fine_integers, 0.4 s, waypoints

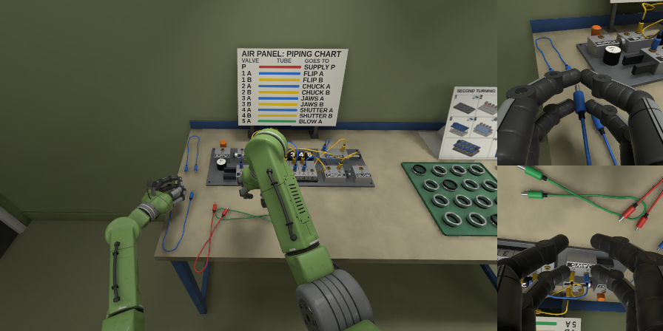R 578 -21 159, 33 6 -94, -18 98 0, 21, tips 19 -19 147, 18 18 147, -18 19 146, -18 -19 147. L 661 250 88, 91 -32 -27, -33 -94 0, 0, tips 18 6 146, 18 -6 146, -18 -12 146, -18 13 146. Base. Head 0 46. Camera 114 1 741, 70 0 -72, 0 -100 0
57814,-2083,15921,-2545,27835,451,2099,1859,-1853,14665,1842,1845,14663,-1842,1883,14648,-1842,-1873,14652,66082,24977,8754,23166,-3989,17589,0,1830,600,14582,1842,-646,14585,-1842,-1156,14649,-1842,1300,14649,0,0,0,5,7979

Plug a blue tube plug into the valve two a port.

57811,-2089,15921,-2544,27831,454,2065,1859,-1862,14664,1842,1807,14658,-1842,1893,14644,-1842,-1883,14648,64061,22987,20835,17799,-6339,19083,51,1830,256,14423,1842,-188,14398,-1842,-445,14402,-1842,540,14365,-1,1,2,5,7986
